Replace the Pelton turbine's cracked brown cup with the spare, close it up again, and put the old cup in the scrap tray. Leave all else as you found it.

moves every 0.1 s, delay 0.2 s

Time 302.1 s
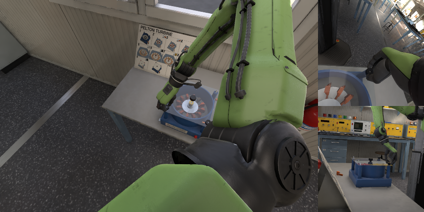C557 R511641339505599509423510438017t514531624i524563625m505562625r489543556e553525340 E463557

R500499500499489499500
R500499500500493499500
hold
hold
Rt502514496i499492498m500491497
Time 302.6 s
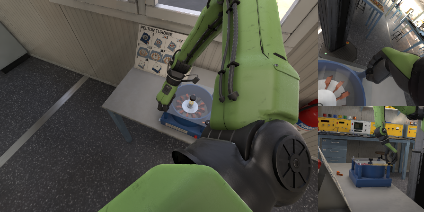C557 R511641339505599509434510426017t514531624i524563625m505562625r489543556e546524341 E463557

Rt501505499i500497499m500497499
Rt500499500i500501500m500501500
Rt500498500i500502500m500502500
R500500500t500497500i500503500m500503500
Rt500496500i500504500m500504500
Rt501492500i500508500m501510499r500498504
Rt501493500m501508499r500499505
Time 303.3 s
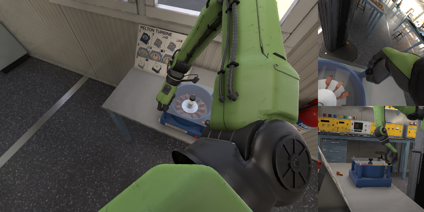C557 R510641340505599510434510426024t514528624i524566626m505566626r489543556e546524342 E463557

Rm501505500r500500506
Rr501499506
R500500500500501500500
R500500500500505500500t500499500r500499503
R500499500500510501500
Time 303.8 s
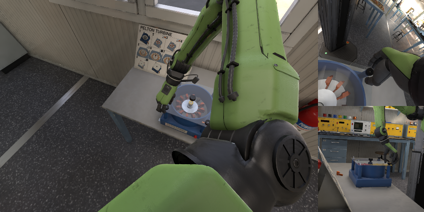C557 R510641340505599510434511426039t515520624i524573626m506574625r490541564e546524342 E463557

R500499500501513501500r500500501
R500500500501514501500
R500500499500514501500
R500500500500514502500
R500500500500515502500
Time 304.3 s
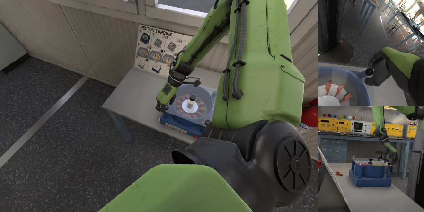C557 R510641339506599509420510441040t515520624i524574626m506574625r490541566e554525340 E463557

R500500500499516502500
R499499500499516502500
R499500500499516502500
R500500500498517503500
R500500501497517503500
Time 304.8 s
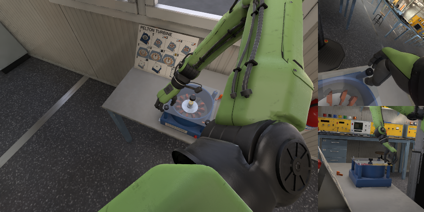C557 R510641339505600507406507465040t515520624i524574626m506574625r490541566e564528337 E463557

R500501501497517503500
R500502500497517502500
R500501500497517502500
R500500501498518502500
R500501500499518501500
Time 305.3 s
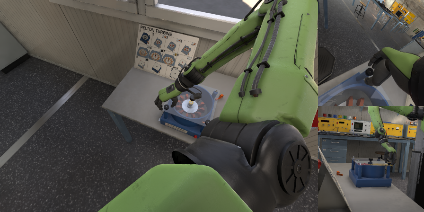C557 R510641339501600500400501496040t515520624i524574626m506574625r490541566e574533333 E463557

R500502499501518500500
R499501499502517500500
R499499500501517499500
R500498500500517500500
R500498500499518500500
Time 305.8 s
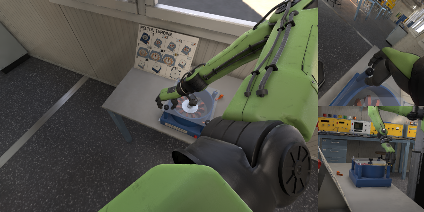C557 R509642340500600500404500529040t515520624i524574626m506574625r490541566e580537330 E463557

R500498500497518501500
R500498501496517500500
R500499501495516499500
R499500500496516497500
R499500500497516495500
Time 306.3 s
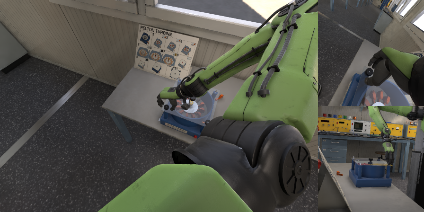C557 R509641340500600496418502557040t515520624i524574626m506574625r490541566e578536331 E463557

R499501500499516495500
R499501500500515495500
R499501500502515496500
R499500499503514498500
R499501499503513499500
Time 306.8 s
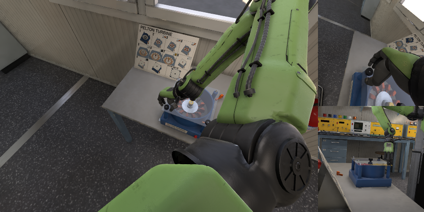C557 R509641340505600492436510577040t515520624i524574626m506574625r490541566e564530337 E463557

R500501499504513500500
R500501499504512501500
R499500499502507501500
hold
hold
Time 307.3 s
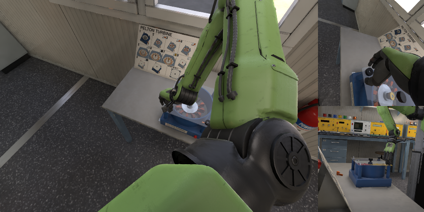C557 R509642340505600496457505590040t515520624i524574626m506574625r490541566e547528342 E463557

R501500500500500500500t500504500i500495500m500495500
Rt500505500i500494500
Ri500494500m500495500
Rt500504500i500494500m500495500
Rt500503500i500494500m500495500
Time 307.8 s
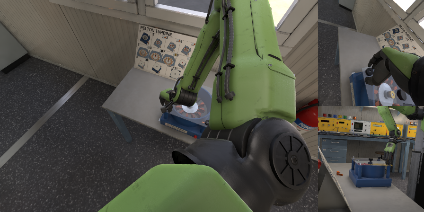C557 R509642340504600496459505591033t515522624i524570626m506571626r490541566e546528343 E463557

Rt500504500i500494500m500495500
Rt500504500i500499500m500495500
Rt500504500m500495500
Rt500499500i499500499m500497500
Rt501507498i499492498m500496498
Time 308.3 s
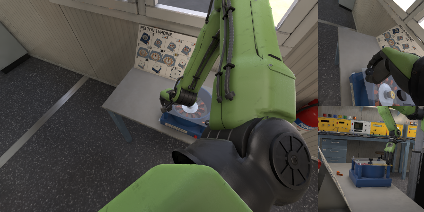C557 R509642340504600497459505591021t515528624i524564626m506563626r490541566e546528343 E463557

Rt501513496i498489497m500493496r500500497
Rt501516495i498489497m500492496
R500500499500499500500t502516495i498490497r500500497
R500500500499495499500t502516495r500500497
R500499500497490499500t502516495i498489497
R500499500496488500500r500500497
R500499500497487501500r500501497
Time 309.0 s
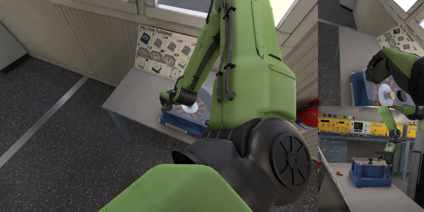C557 R509642340505600495454506589018t515529624i524562626m506562625r490541561e550528342 E463557

R500499500497486501500t501518494i498488496m499492496
R500499500498485503500t500520494m499491496r500501497
R501498499499484504500i498487496
R501498499501485505500r500501498
R501499499502484505500
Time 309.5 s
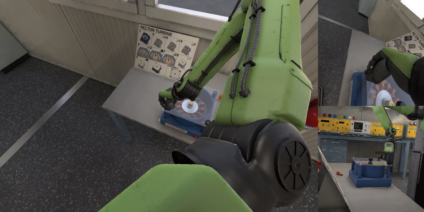C557 R509641340504600491433509574017t516530624i524562626m505561625r490542557e569531335 E463557

R500499499504484504500
R499500499505483502500
R499500499505483500500
R499501499504483500500t499518494
R500501499502482500500
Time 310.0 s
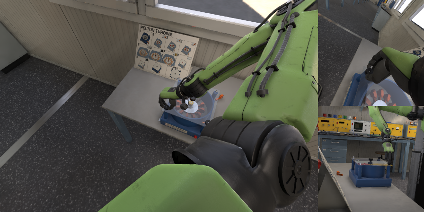C557 R509641340500600498414501551017t516531624i524563626m505562625r490543556e581537329 E463557

R500501500501482500500
R500501501499482500500
R500501501499483500500
R500500500499483500500
R501500500500482499500
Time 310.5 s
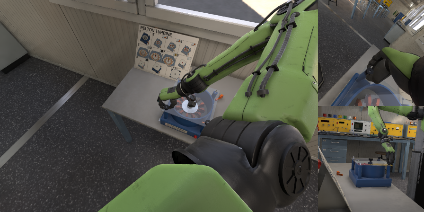C557 R509642340500600500403500524017t515531624i524562626m505562625r490543556e579536330 E463557

R501499500502482499500
R500499500503483498500
R500498500503483498500
R500499500503483497500
R500499499503483497500
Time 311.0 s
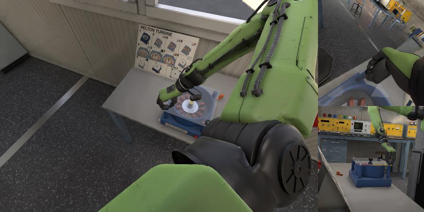C557 R510641339501600502400502492017t515531624i524563626m505562625r490543556e573532334 E463557

R500499499502483497500
R500499499502483497500
R500499499502484498500
R500499499501484498500
R500500499501485498500
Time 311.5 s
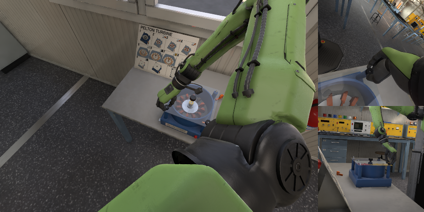C557 R510641339505600507408507462017t514531624i524563626m505563625r490543556e563527337 E463557

R500500500500485498500
R500500500500486498500
R500500500500486498500
R500500500500487498500
R500500500499488499500
